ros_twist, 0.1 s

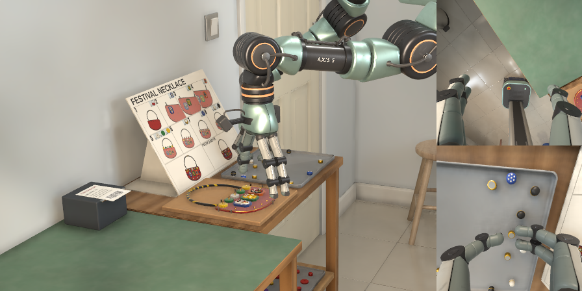R 289 -540 31, 0 0 -100, 71 -70 0, 16, tips 0 -17 129, 12 16 130, -12 16 130. L 614 134 243, 0 0 -100, 0 -100 0, 126, tips 0 75 145, 12 -74 147, -12 -74 147. Base. Camera 1196 1283 699, -38 -88 -29, -91 41 -4

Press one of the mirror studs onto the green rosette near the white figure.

right_twist: {linear: {x: -0.011, y: -0.014, z: -0.009}, angular: {x: 0.00, y: 0.00, z: 0.00}}
right_gripper: {position: 0.016}
right_thumb: {thumb_x: 0.000, thumb_y: -0.019, thumb_z: 0.000}
right_index: {index_x: 0.000, index_y: 0.018, index_z: 0.000}
right_middle: {middle_x: 0.000, middle_y: 0.019, middle_z: 0.000}
left_twist: {linear: {x: 0.000, y: 0.000, z: 0.000}, angular: {x: 0.00, y: 0.00, z: 0.00}}
left_gripper: {position: 0.126}
left_thumb: {thumb_x: 0.000, thumb_y: 0.000, thumb_z: 0.000}
left_index: {index_x: 0.000, index_y: 0.000, index_z: 0.000}
left_middle: {middle_x: 0.000, middle_y: 0.000, middle_z: 0.000}
cmd_vel: {linear: {x: 0.000, y: 0.000}, angular: {z: 0.00}}
